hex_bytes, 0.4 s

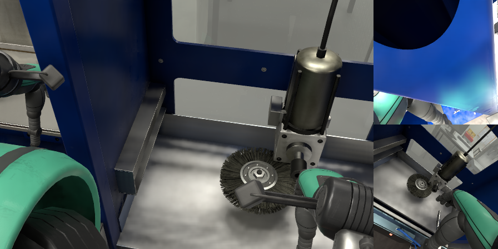R 167 528 325, 0 100 0, 20 0 98, 96, tips 15 -12 123, 21 106 124, 4 106 125, -13 107 122, -28 104 102. L -247 514 538, 0 100 0, -20 0 -98, 96, tips 15 12 123, 21 -106 124, 4 -106 125, -13 -107 122, -28 -104 102. Camera 850, 0 70 71, 100 0 0

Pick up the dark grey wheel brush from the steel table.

7E683A85A8508F58FF000800800800800800800800800800800800800800800800800800800800800800000800800800800800800800800800800800800800800800
